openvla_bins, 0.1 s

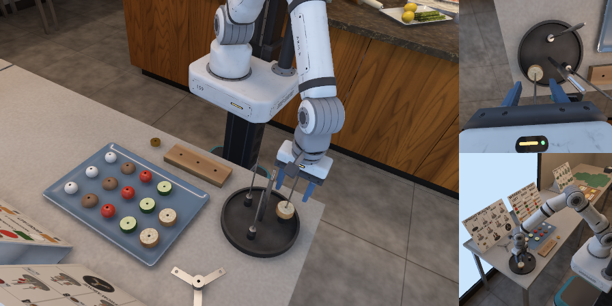R 151 89 754, -10 71 70, -87 -40 28, 58. Base. Camera 708, 10 -71 -70

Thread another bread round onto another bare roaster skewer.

128 128 128 128 128 128 134 128 128 128
